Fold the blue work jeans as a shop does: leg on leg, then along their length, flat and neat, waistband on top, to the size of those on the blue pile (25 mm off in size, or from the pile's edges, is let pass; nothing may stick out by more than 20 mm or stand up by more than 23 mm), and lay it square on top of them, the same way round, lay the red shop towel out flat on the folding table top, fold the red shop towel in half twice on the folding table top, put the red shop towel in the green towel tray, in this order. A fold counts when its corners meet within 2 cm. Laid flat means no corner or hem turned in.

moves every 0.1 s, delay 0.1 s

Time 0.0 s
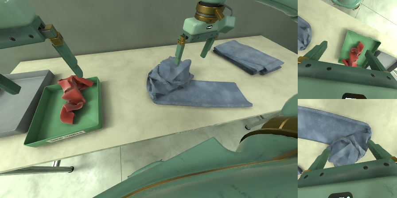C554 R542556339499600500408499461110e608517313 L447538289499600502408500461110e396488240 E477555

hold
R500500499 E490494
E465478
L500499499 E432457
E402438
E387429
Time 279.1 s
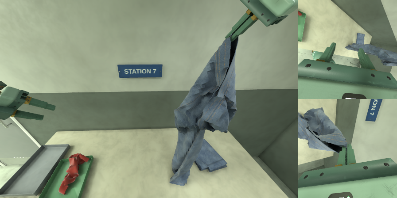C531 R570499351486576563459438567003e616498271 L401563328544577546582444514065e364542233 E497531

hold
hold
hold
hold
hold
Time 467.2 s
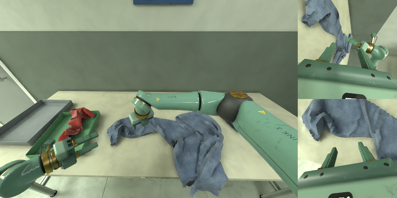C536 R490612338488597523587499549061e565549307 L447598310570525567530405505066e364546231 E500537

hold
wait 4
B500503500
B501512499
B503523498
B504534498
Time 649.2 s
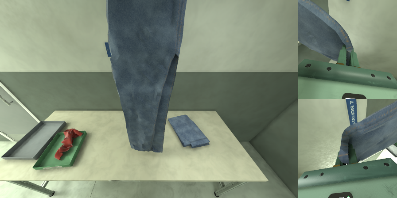C536 R516470354452531582501594466009e588508299 L485468354548530583500406534008e414509296 E500537

hold
hold
hold
hold
hold
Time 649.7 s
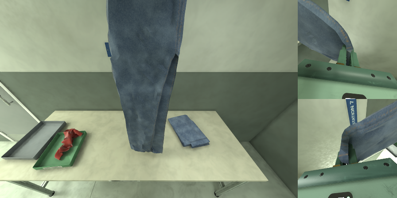C536 R516470354452531582501594466009e588508299 L485468354548530583500406534008e414509296 E500537

hold
hold
hold
hold
hold
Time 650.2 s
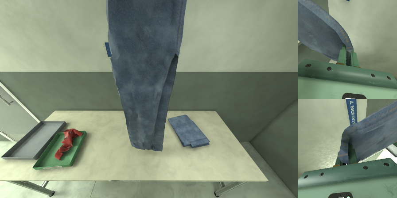C536 R516470354452531582501594466009e588508299 L485468354548530583500406534008e414509296 E500537

hold
hold
hold
hold
hold
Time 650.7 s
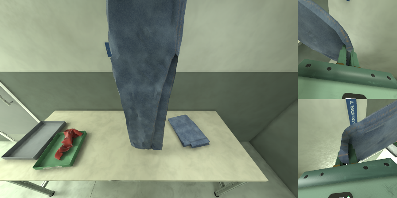C536 R516470354452531582501594466009e588508299 L485468354548530583500406534008e414509296 E500537

hold
hold
hold
hold
hold
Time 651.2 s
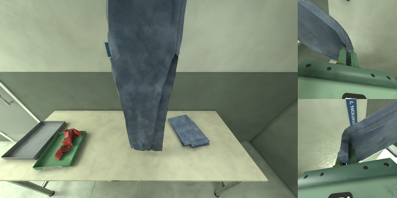C536 R516470354452531582501594466009e588508299 L485468354548530583500406534008e414509296 E500537

hold
hold
hold
hold
hold
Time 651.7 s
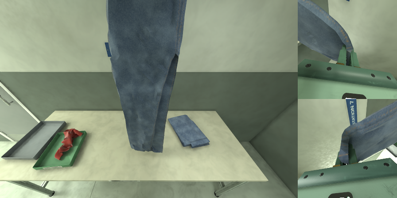C536 R516470354452531582501594466009e588508299 L485468354548530583500406534008e414509296 E500537

hold
hold
hold
hold
hold
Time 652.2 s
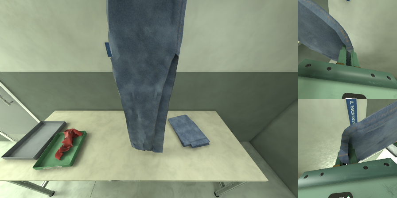C536 R516470354452531582501594466009e588508299 L485468354548530583500406534008e414509296 E500537

hold
hold
hold
hold
hold
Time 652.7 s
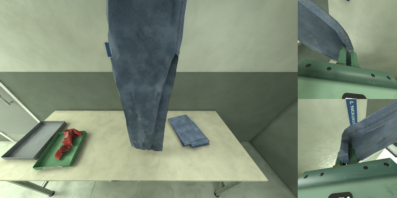C536 R516470354452531582501594466009e588508299 L485468354548530583500406534008e414509296 E500537

hold
hold
hold
hold
hold
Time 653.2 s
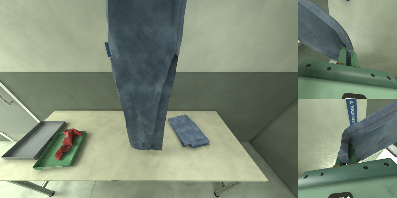C536 R516470354452531582501594466009e588508299 L485468354548530583500406534008e414509296 E500537

hold
hold
hold
hold
hold
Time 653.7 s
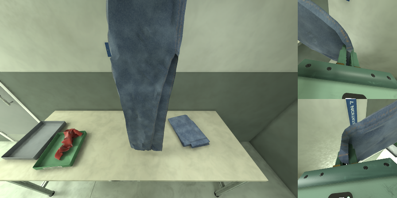C536 R516470354452531582501594466009e588508299 L485468354548530583500406534008e414509296 E500537

hold
hold
hold
hold
hold
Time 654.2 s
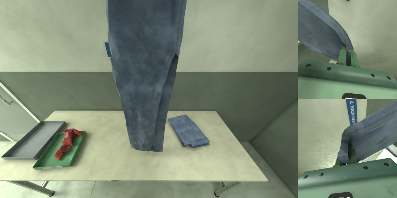C536 R516470354452531582501594466009e588508299 L485468354548530583500406534008e414509296 E500537

hold
hold
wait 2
R502496504 L499496506501499500500
R503495512501500501500 L499494516502499500500
R502496526 L498496529503499500500
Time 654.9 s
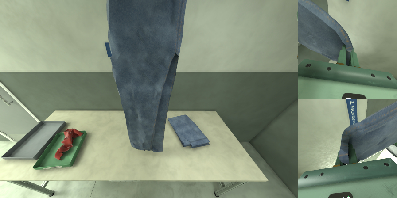C536 R516469356452530582501594466009e587509299 L485467358547529583500406533008e415509297 E500537

R501499539502500500500 L497498540503499500500
R500500547503500500500 L497500548503499500500
R501499547504501500500 L498501549503499500500
R502497539 L499501541503499500500
R502497529503501501500 L499499530
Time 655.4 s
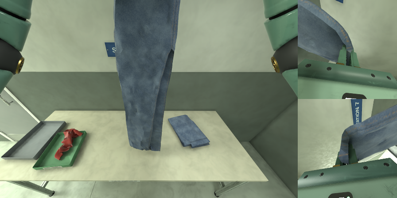C536 R516470379451528583501595468009e577510302 L485468380547526584500404530008e426511300 E500537

R502498516 L498499516
R502500507 L498500506
R501506501 L497506501
R501514499 L498513499
R501522496 L498521497
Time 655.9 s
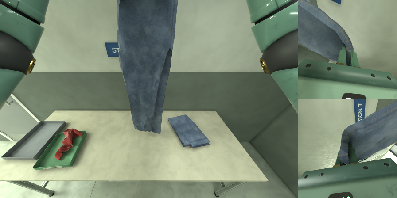C536 R516473384452526583500595470009e575513304 L484471386547525585500404529008e427513302 E500537

R501527493 L498526494
R500527487 L498526489
R500523481499500500500 L497523483
R501519474 L498521475499500500500
R502517469499500499500 L499519469
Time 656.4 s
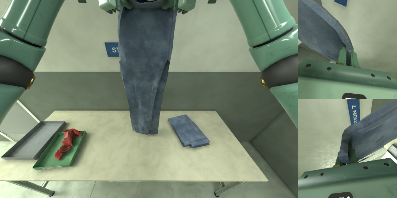C536 R515486377452527583500595469009e585523305 L484484379547525585500404529008e417524302 E500537

R502518466499500499500 L499519467499500501500
R502520464 L499520467
R502523465498500500500 L499522466498499500500
R502524466 L499524466498499500500
R501525468498500499500 L498525468498500501500
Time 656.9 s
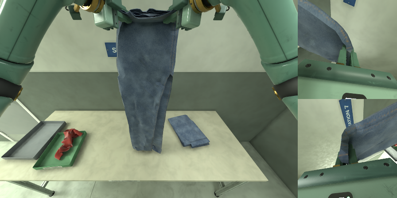C536 R516498361452528583500595467009e596530302 L485496362547527584500405531008e407530300 E500537

R501524471498500499500 L497524472498500501500
R501516482498500500500 L497515482
R501505493 L498505493
hold
hold
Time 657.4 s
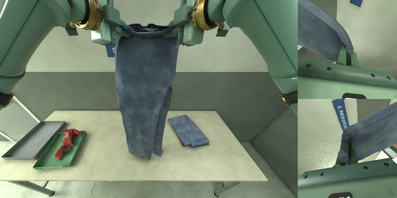C536 R516505353452531582500594465009e600532301 L485502355547529583500405533008e402532298 E500537

L498499499
hold
hold
L498498498500499500500
hold
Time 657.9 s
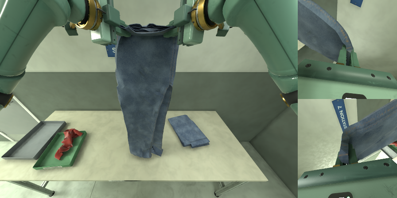C536 R516505353452531582500594465009e600532301 L484502355547529583500406533008e402532298 E500537

hold
hold
L498499499
hold
hold
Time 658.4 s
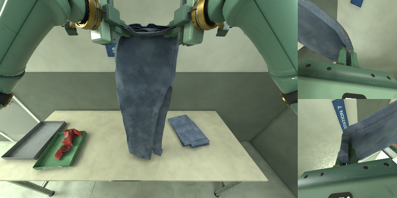C536 R516505353452531582500594465009e600532301 L484503355547529583500406533008e402532298 E500537

hold
hold
hold
hold
hold
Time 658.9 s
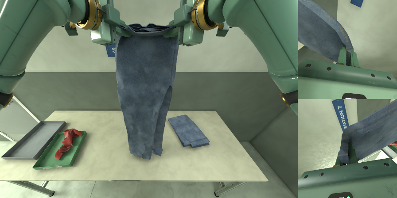C536 R516505353452531582500594465009e600532301 L484503355547529583500406533008e402532297 E500537

hold
hold
hold
hold
hold
